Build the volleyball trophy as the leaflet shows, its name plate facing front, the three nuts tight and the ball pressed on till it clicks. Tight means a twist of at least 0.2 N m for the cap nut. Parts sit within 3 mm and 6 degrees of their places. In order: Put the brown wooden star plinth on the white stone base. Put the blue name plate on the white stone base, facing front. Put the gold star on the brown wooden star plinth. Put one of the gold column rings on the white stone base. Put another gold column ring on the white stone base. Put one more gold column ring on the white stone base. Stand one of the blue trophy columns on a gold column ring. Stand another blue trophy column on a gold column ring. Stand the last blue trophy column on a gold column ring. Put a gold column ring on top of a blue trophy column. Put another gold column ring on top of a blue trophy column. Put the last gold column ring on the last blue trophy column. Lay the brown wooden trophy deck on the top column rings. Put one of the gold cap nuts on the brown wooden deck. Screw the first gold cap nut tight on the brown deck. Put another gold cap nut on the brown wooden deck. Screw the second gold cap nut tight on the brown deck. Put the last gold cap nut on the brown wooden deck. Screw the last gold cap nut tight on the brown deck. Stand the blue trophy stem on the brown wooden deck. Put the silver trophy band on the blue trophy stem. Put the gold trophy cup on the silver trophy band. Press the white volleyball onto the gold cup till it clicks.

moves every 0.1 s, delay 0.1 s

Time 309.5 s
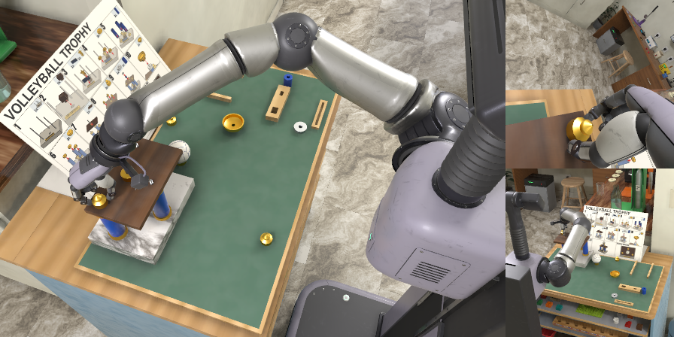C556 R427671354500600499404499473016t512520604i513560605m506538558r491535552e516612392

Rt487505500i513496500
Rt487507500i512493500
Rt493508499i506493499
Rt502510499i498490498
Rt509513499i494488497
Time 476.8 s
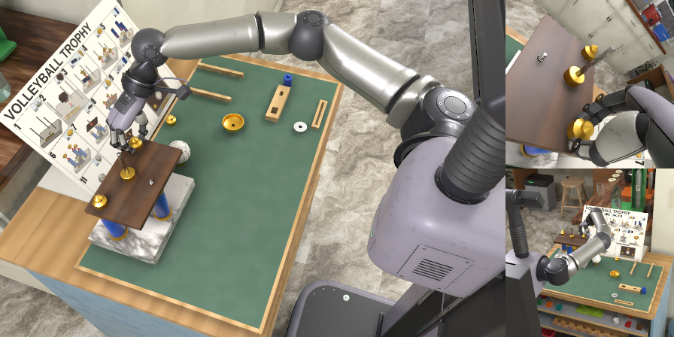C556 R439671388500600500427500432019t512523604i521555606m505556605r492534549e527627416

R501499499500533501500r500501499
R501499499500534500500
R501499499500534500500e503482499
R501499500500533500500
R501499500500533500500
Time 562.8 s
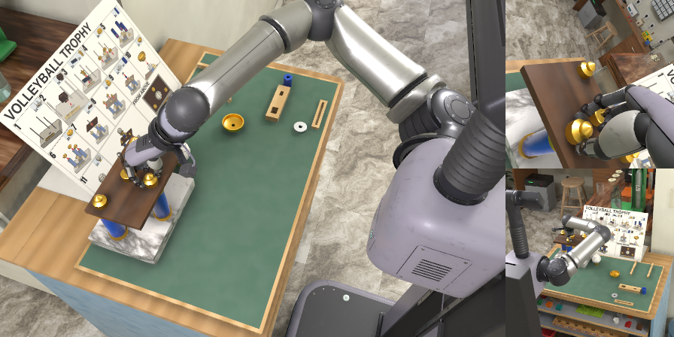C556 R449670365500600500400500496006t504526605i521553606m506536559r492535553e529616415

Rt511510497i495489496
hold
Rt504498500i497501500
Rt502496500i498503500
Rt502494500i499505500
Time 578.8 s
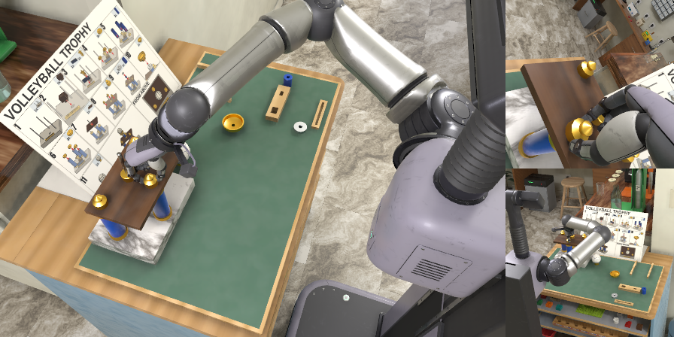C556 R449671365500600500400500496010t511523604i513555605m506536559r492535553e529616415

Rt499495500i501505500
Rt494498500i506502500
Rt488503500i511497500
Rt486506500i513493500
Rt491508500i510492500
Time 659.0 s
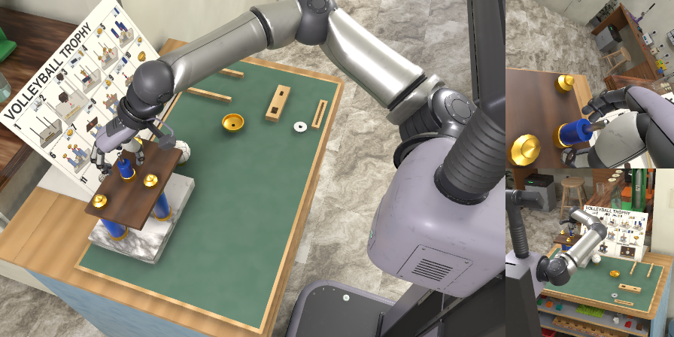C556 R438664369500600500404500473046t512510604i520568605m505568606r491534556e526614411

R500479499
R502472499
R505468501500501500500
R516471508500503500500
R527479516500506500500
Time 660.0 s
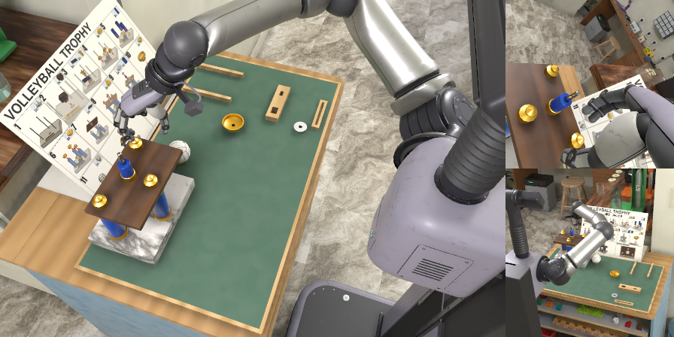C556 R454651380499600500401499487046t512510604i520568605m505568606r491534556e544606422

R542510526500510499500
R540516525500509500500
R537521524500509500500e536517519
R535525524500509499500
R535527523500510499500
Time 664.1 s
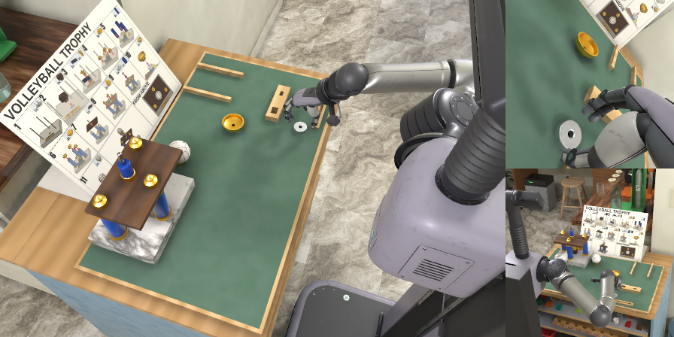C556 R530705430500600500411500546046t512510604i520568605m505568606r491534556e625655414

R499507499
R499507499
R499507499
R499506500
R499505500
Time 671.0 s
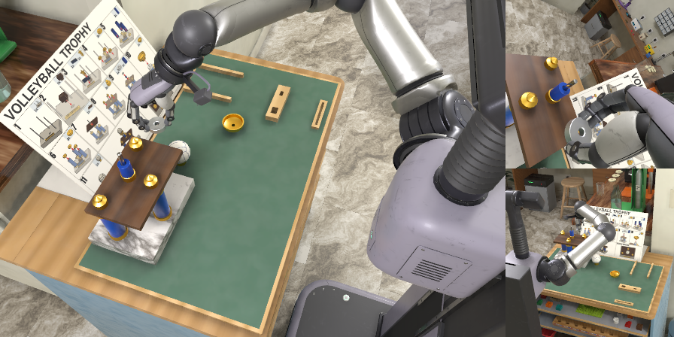C556 R453648380501600500401501483026t512519604i520557605m505557605r491535547e542605420

R466496474500493501500
R471498478500495501500
R480503483500497501500
R488508488
R495510494
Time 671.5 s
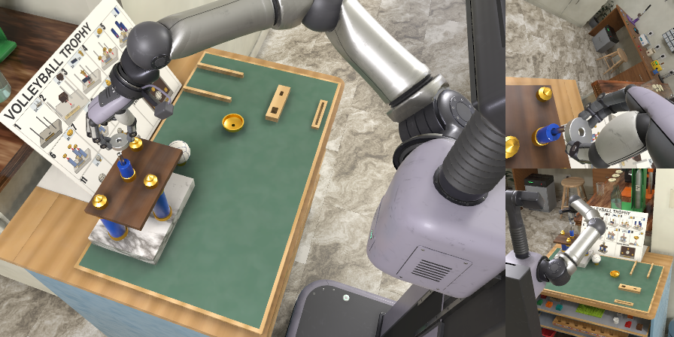C556 R438648370500600500404500474026t512519604i520557605m505557605r491535547e527607408

R499509498
hold
R501502499
hold
hold
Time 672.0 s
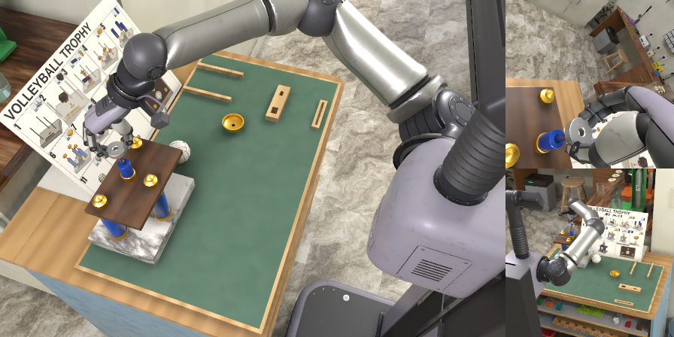C556 R437651369500600500404500473026t512519604i520557605m505557605r491535547e527608408

hold
hold
hold
R501498498
R502498498
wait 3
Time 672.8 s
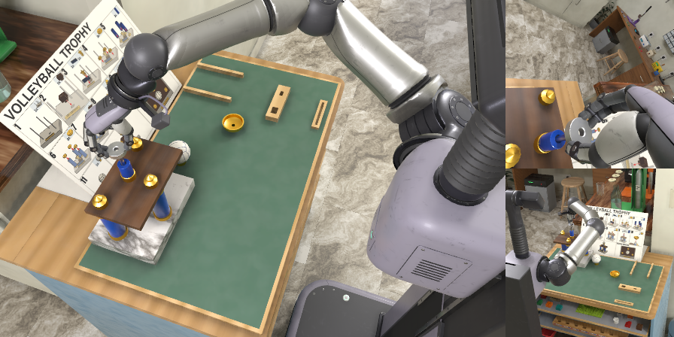C556 R437651369500600500404499474026t512519604i520557605m505557605r491535547e527607408

hold
R502500499
R503500498e500503502
R503501498
R502502498
R501502499
R500503499
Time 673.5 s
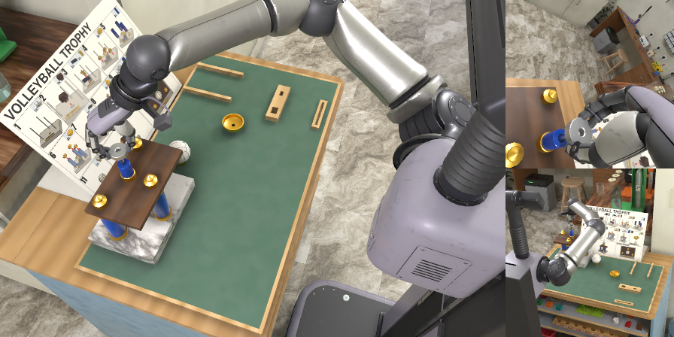C556 R438652368500600500404499473026t512519604i520557605m505557605r491535547e527608409

hold
R500503499
R501503499t501514497i500494499m500492498r500501500
R502503499
R502503499
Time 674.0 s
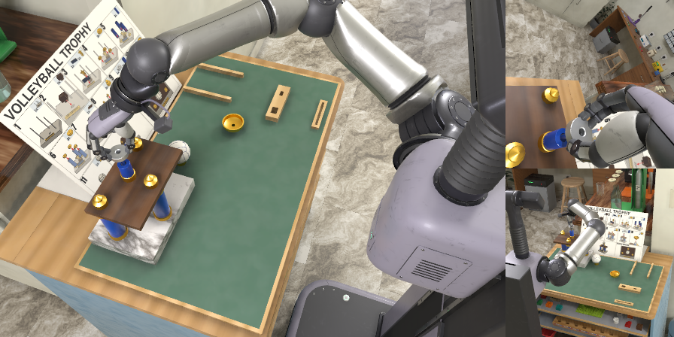C556 R438653368499600500404499474021t513523604i520555605m505556606r491536547e527609409

R501503499t501513497i499494499m500490497
R501504499
R501505498
R501506498
R501507499
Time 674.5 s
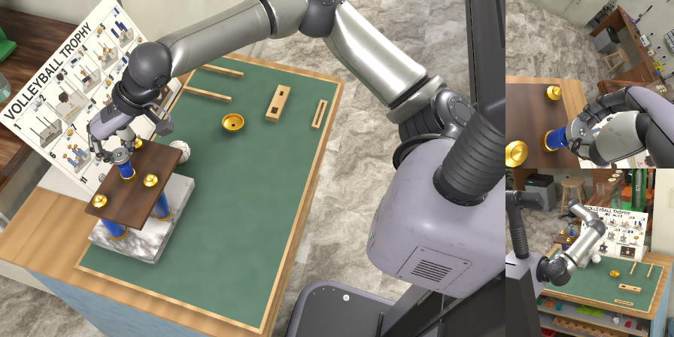C556 R438655368500600500404499474020t512523604i520554605m505557606r491536547e527609409

R501507499
R501507499
R501506499m499489495
R501505499
R501505499
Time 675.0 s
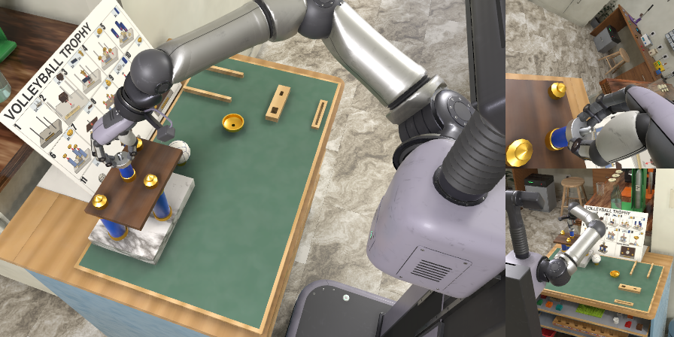C556 R438659368500600500404500473020t512523604i520554605m505556606r491536547e527610409

R501505499
hold
hold
R501499499
hold
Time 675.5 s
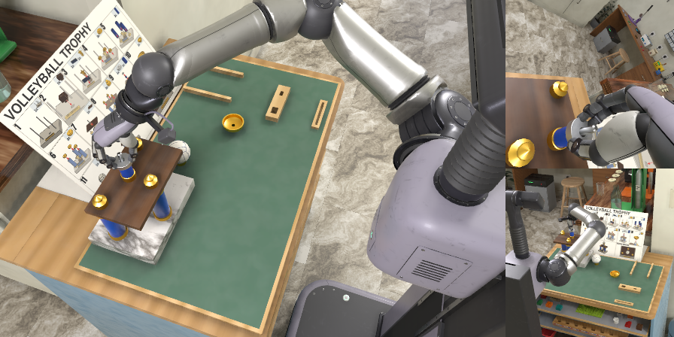C556 R438659368499600500404499473020t513523604i520554605m504556606r491536547e527610410

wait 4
Rt500508498i500497499m500494498
Rt500501500i500499500m500499500
Rt500499500i500501500m500501500
Rt500497500i500503500m500503500
Rt500497500i500504500m500504500
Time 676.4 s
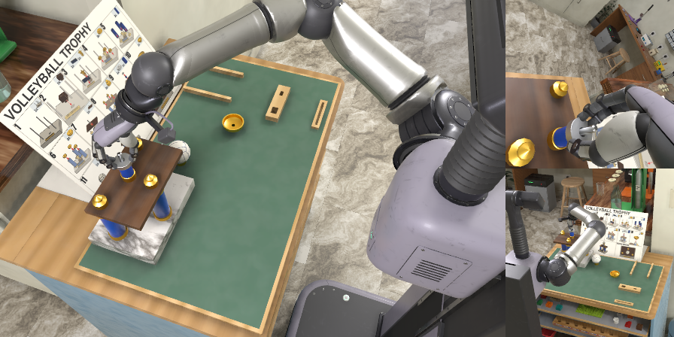C556 R438659368500600500404499473022t512521605i520555606m504557606r491536547e527610409

Rt500494500i500507500m500506500r500499501
Rt500487500i500514500m500513499r500499504
Rt500480500i500520500m500519499r500498505
Rt500483500i500517500m501517500r500498506
Rm501510500r500499504
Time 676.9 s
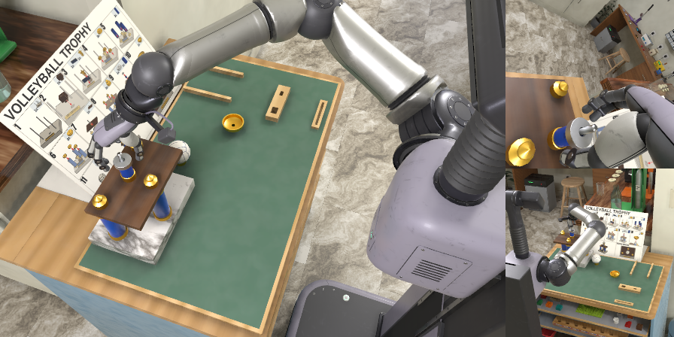C556 R438659368500600500404500474062t512502605i520577606m505577606r492534552e527610410

Rr500500503
hold
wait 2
R501496499
R501492499
R501485499
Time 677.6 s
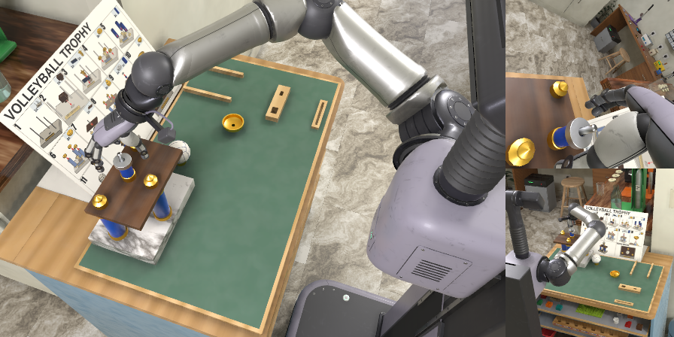C556 R438659368500600500404500473069t512498605i520580606m505580606r492534555e527610409

R501479500
R505475504
R510475510
R518483521
R524493531e525501525
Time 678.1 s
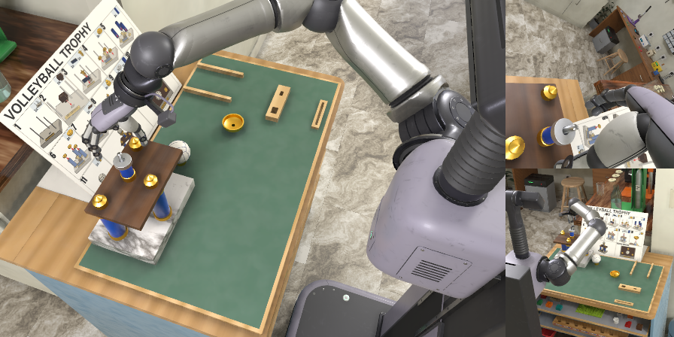C556 R441649372499600500404499474069t512498605i520580606m505581606r492534555e531606411

R527501538
R528503540
R528504539
R528504538
R529505539e533513523
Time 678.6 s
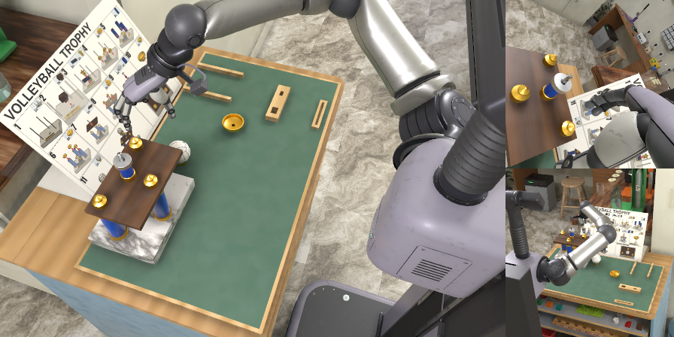C556 R453651389499600500404499474069t512498605i520580606m505581606r492534555e545609423

R529508539
R528514538
R527520534
R525527530
R524533527
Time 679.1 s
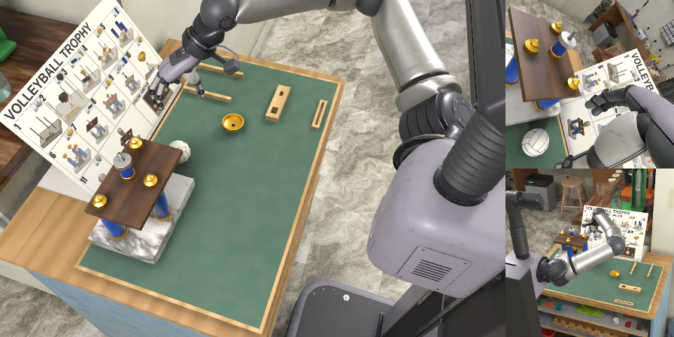C556 R465658405499600500404499473069t512498605i520580606m505581606r492534555e559616432

R523536526
R522537525
R521536525
R521536525
R521536526
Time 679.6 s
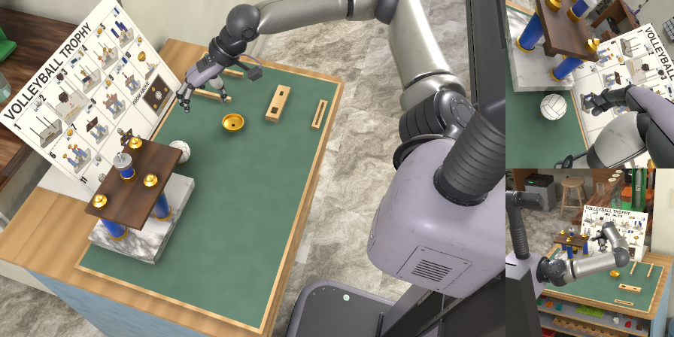C556 R474672416499600500404499473069t512498605i520580606m505581606r492534555e568622435

R522536526
R522536525
R522535524
R518534520
R514532516
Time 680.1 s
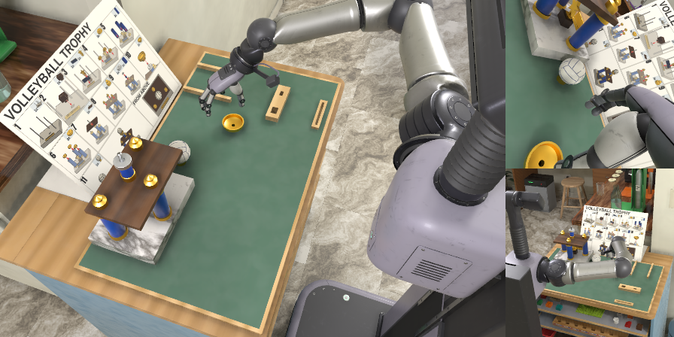C556 R484690428499600500404499473069t512498605i520580606m505581606r492534555e578631437

R508528511
R505523507
R503517503
R502512502
hold
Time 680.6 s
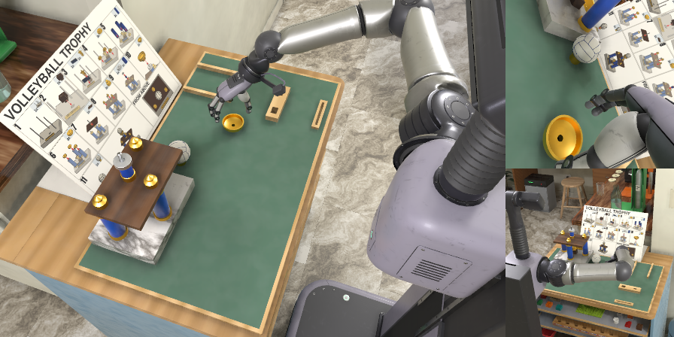C556 R487700432500600500404499473069t512498605i520580606m505581606r492534555e579633437

R500502500
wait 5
R499499499
hold
hold
hold
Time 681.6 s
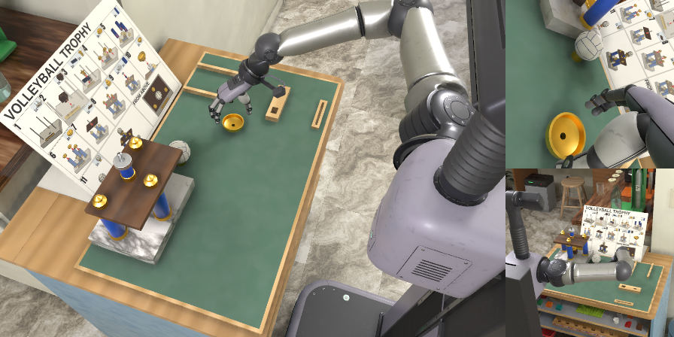C556 R486700432499600500404499473069t512498605i520580606m505581606r492534555e578633437

R500501499
R500503499
R500506498
R499507498
R499509499
R499510499
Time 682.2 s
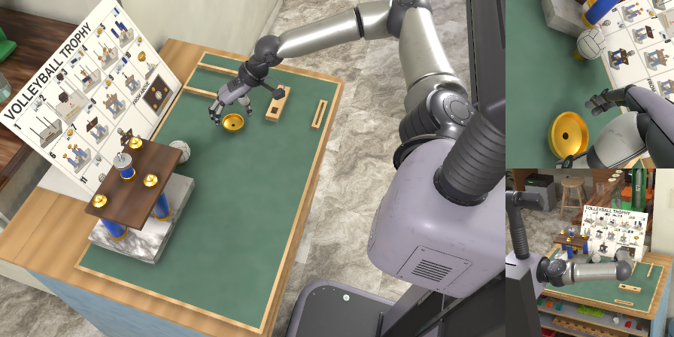C556 R486702432500600500404500473069t512498605i520580606m505581606r492534555e578633437

R500510499e498505500
R500509499
R500507499
R500504499
hold
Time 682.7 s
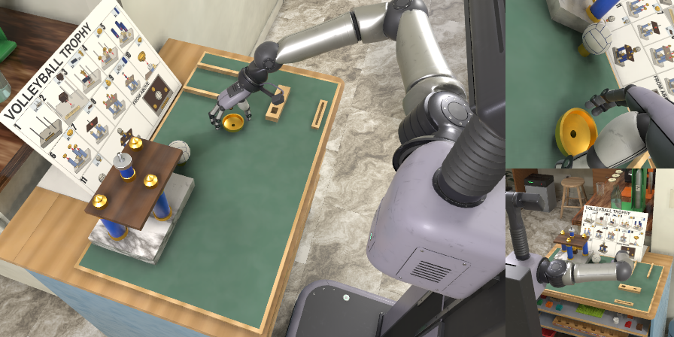C556 R486707432499600500404499474069t512498605i520580606m505581606r492534555e576635437

hold
hold
Rt500504500i500497500m500496500
R501498500i500496500
Rt500504500m500496500
Rt500504500i500496500m500495500
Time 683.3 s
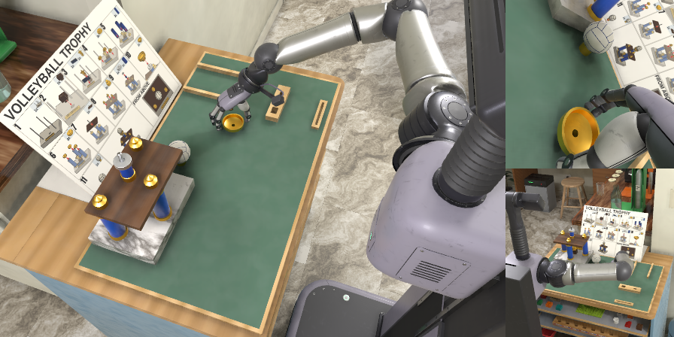C556 R486707432500600500404499474063t512502605i520577606m505577606r492534555e576635437

Rt500504500m500495500
Rt500504500i500496500m500495500
Rt500504500i500496500m500495500
Rt500504500i500496500m500495500
Rt500504500i500496500m500495500
Rt500499500i500496500m500500499
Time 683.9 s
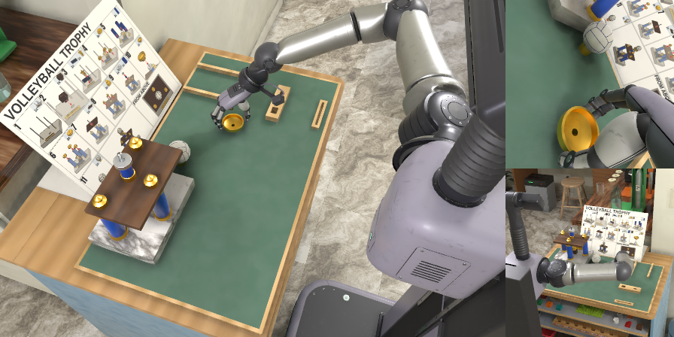C556 R486707432499600500404499474051t513507605i520571606m505570606r492534555e577635437

Rt500502500i500499500m500498499
Rt500509500i499498500m500496499r500500499
Rt501515499i499496499m500493499r500500497
Rt501516499i499494500m500493499
Rm500492499
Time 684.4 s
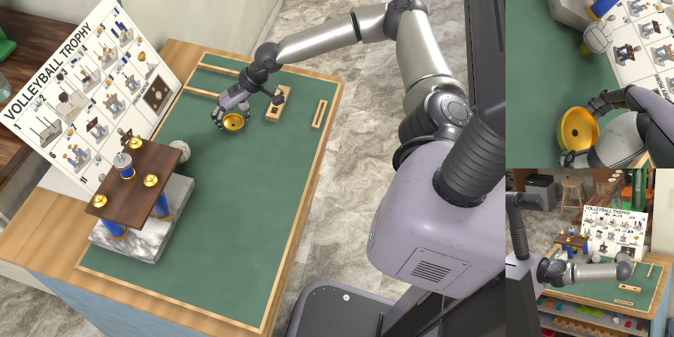C556 R486707432499600500404499474049t513508605i520570605m505569605r492534553e577635437

Ri500493500m500491499r500500498
Rr500500498
Rt500515498r500500498
hold
Ri499493499r500501498
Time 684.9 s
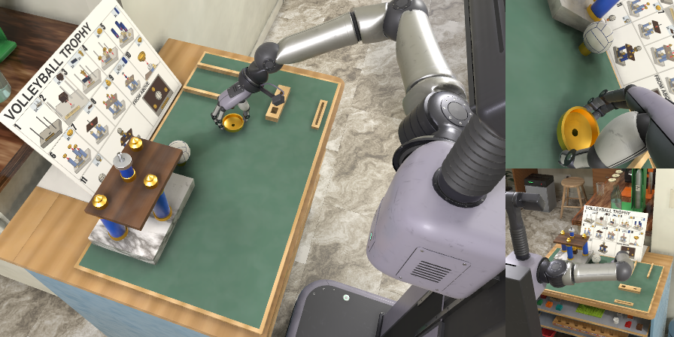C556 R486707432499600500404499473048t513508605i520569606m505569606r492534550e577635437

hold
hold
R500496499r500501498
R500493499
R500487499
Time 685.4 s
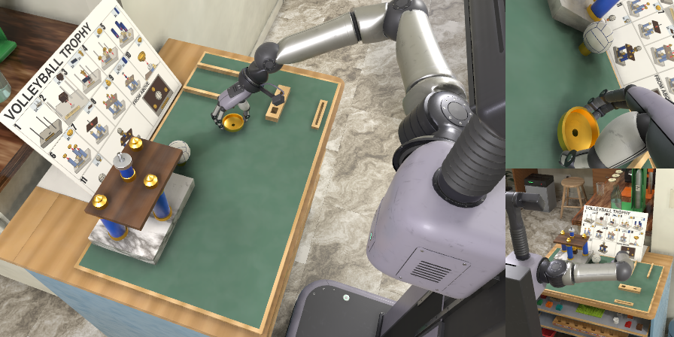C556 R486706432499600500404499474048t512508604i520569605m505568606r491536548e577634437

R500483499
R500476498
R499471497
R497466494
R494464490
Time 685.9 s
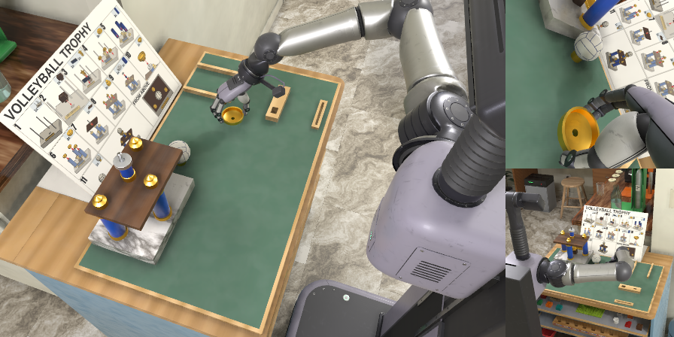C556 R486697432499600500404499474048t512508604i520569605m505568606r491536547e579633437

R490462485
R487460481
R484460477
R483461475
R482462474
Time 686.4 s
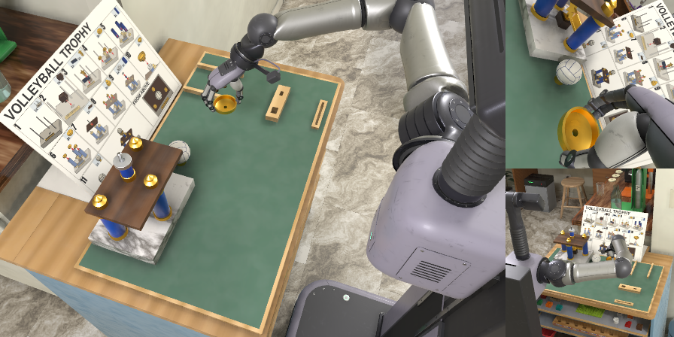C556 R481681425499600500404499474048t512508604i520569605m505568606r491536547e576627436

R482461475
R482460475e480484495
R482461475
R483462475
R483462475t502515498
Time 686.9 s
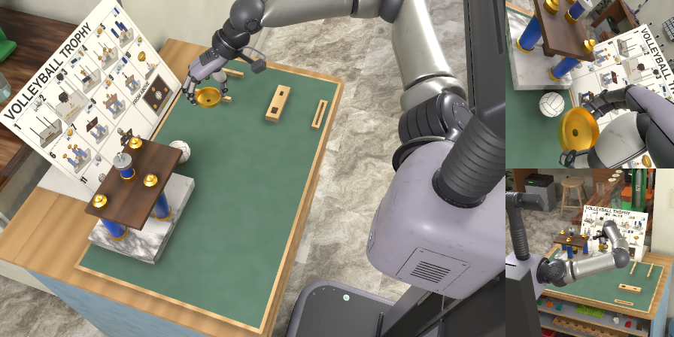C556 R473664414500600500404500474048t512508604i520569605m505568606r491536547e567620434

R483463475
R482465474
R479470471
R477476467e472483486
R475483464
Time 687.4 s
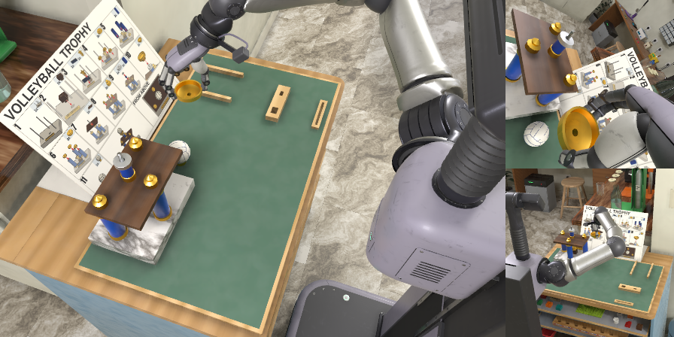C556 R465649403500600500404500474048t513508604i520569605m505568606r491536547e557610429

R473488461
R472492460
R471494460
R471496460t500515499e466493475
R470497461
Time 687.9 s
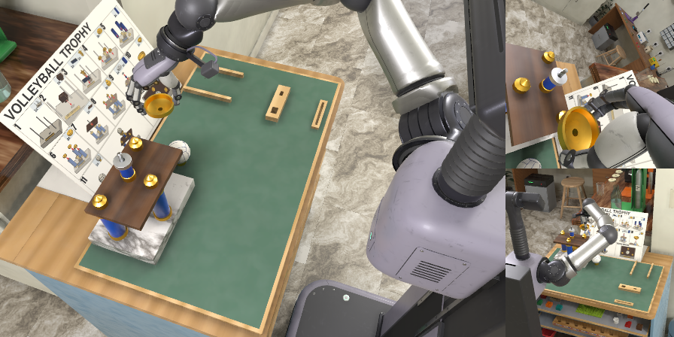C556 R453645387500600500404500474048t513508604i520569605m505568606r491536547e543605419

R471496463
R473495466
R477497470
R481500474
R487506481
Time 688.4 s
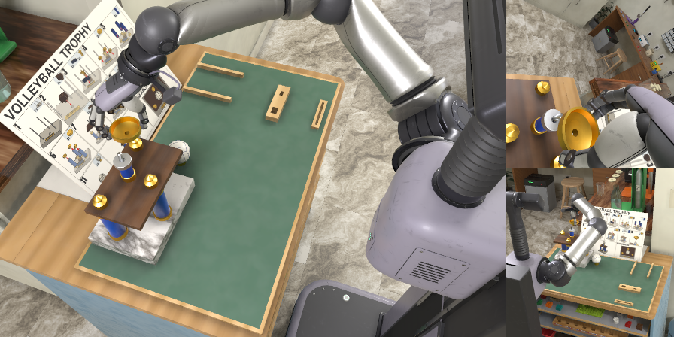C556 R441644372500600500404500473048t513508604i520569605m505568606r491536547e530603408

R493511489
R497511495e495507499
R500508498
R500504499
hold
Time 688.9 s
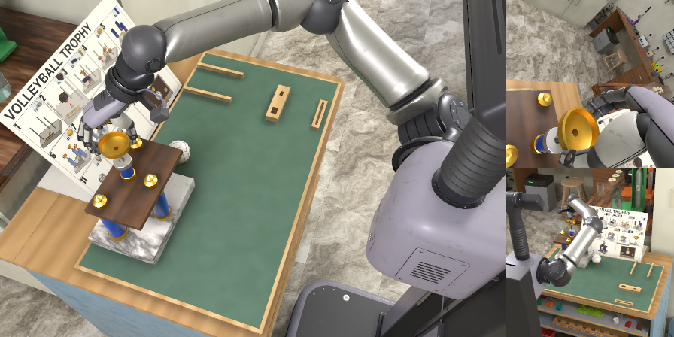C556 R438648368500600500404500473048t513508604i520569605m505568606r491536547e528605406

hold
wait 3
R502500500
hold
R501501499
R500502499
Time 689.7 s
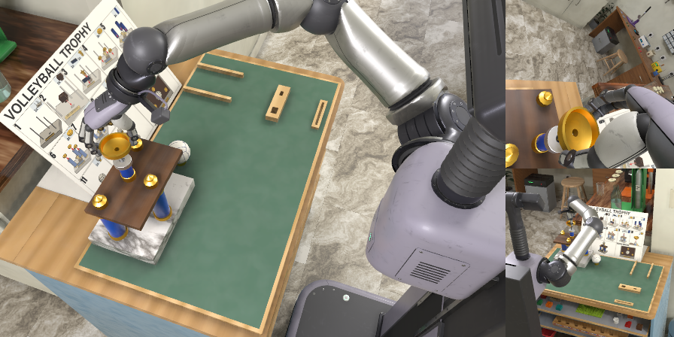C556 R438648369500600500404499473048t513508604i520569605m505568606r491536547e528605407

R500503498
R500503499
R501502499t499515498
R501502499
R501502499t499515498i499493499m500490498
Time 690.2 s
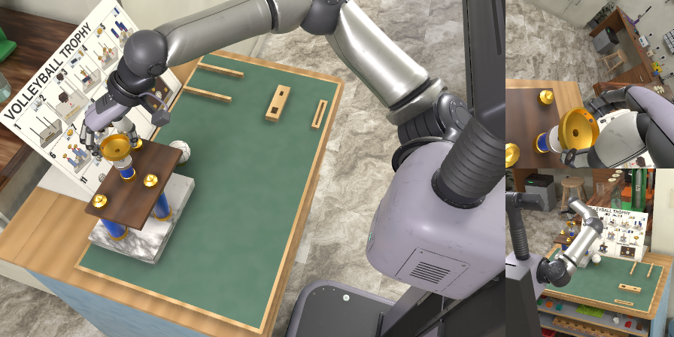C556 R438650369500600500404500474045t512510604i520568605m505567605r491536547e528606407

R501502499
R501503499
R501504499t501515498i500493499
R501505499
R501505500
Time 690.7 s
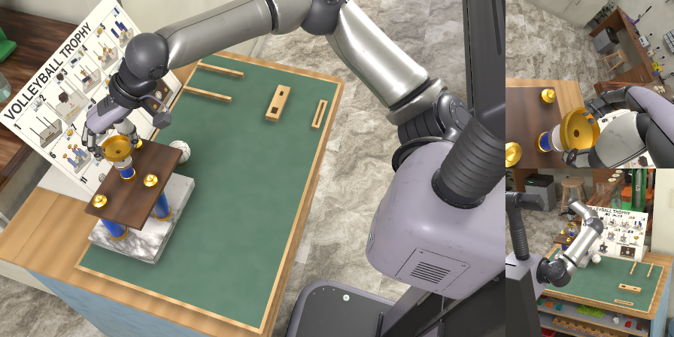C556 R438651369500600500404499474042t512511604i520566605m506566605r491536547e528606407

R501505500
R500505499
R500505499
R500505499t502515498i499494500m499490498
R501505499
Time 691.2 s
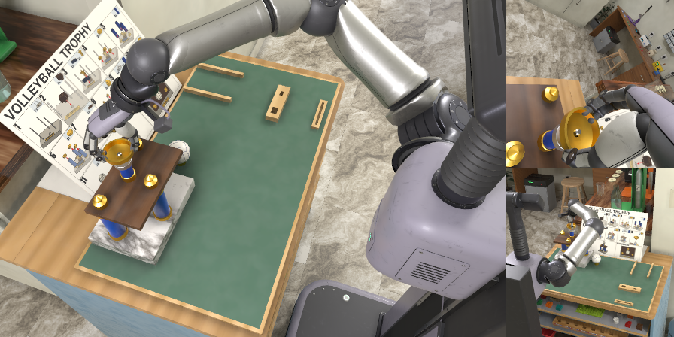C556 R438654369500600500404500473042t512511604i521565605m506566605r491536547e528607407

hold
hold
hold
Rt500508499i500497499m500495499
Rt500499500i500499500m500499500
Rt500498500i500502500m500501500
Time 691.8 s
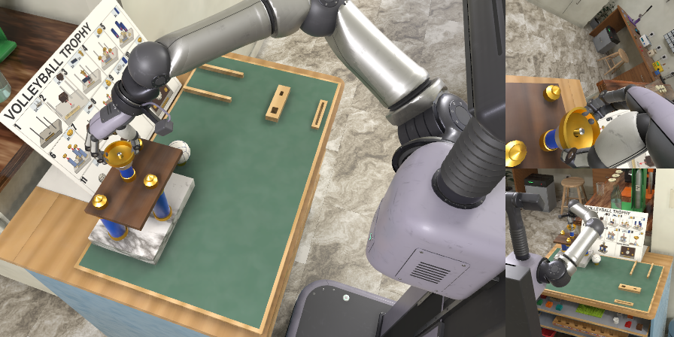C556 R438655369499600500404499473043t513510604i520566605m505566605r491536547e528607407

Rt500497500i500503500m500503500
Rt500497500i500504500m500504500
Rt500493500i500508500m500509500r500499502
Rt500489500i500513500m500513500r500499504
Rr500499504
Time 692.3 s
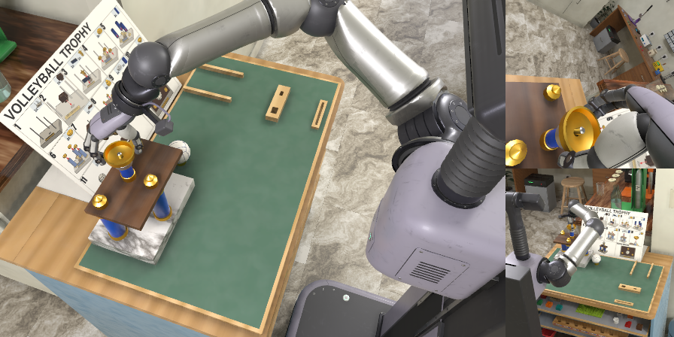C556 R438655369500600500404500474060t513503604i520575605m505575606r492535549e528607407

Rr500499505
Rr500499504
Rr500499504
hold
hold
R500496499e499495500
